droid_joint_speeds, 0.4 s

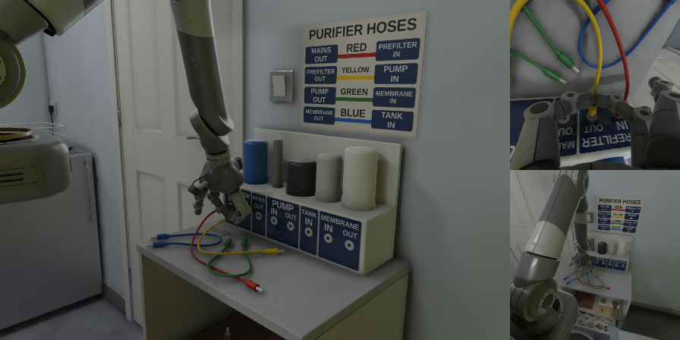R joints 2 43 12 121 -48 -1 -44, 574 123 53, 28 19 -94, -17 97 14, 0, tips 0 -14 158, 30 100 174, 0 8 161, -30 100 174. Torso joints 830. Camera 40 -728 394, 57 79 -21, 81 -59 0

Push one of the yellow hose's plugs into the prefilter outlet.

[0.04, 0.00, 0.04, -0.02, -0.02, 0.04, -0.01, 1.00, 0.000, 0.007, -0.004, 0.000, -0.009, 0.007, 0.000, -0.010, -0.007, 0.000, -0.009, 0.004, 0.000]
